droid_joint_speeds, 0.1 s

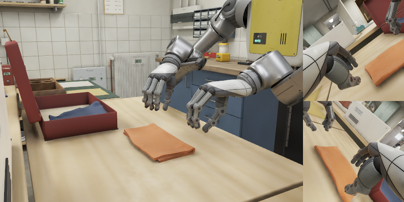R joints 30 36 -55 133 13 -72 43, 523 -31 92, 21 14 -97, 77 58 25, 62, tips 12 11 134, 25 90 135, 7 90 135, -11 91 131. L joints 69 61 -121 139 -22 -87 125, 504 171 91, 44 -6 -90, -89 6 -44, 26, tips 15 -30 134, 25 -72 135, 6 -72 135, -11 -72 132. Torso joints 712. Base. Camera 867 746 311, -36 -90 -23, -93 37 -1

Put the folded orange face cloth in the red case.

[0.31, 0.15, -0.01, -0.12, 0.69, 0.19, -0.32, 0.40, 0.000, 0.000, 0.000, 0.000, 0.000, 0.000, 0.000, 0.000, 0.000, 0.000, 0.000, 0.000, 0.16, 0.26, -0.09, 0.03, 0.05, 0.35, -0.06, 0.75, 0.000, 0.000, 0.000, 0.000, 0.000, 0.000, 0.000, 0.000, 0.000, 0.000, 0.000, 0.000, -0.001, 0.000, 0.000, 0.00]
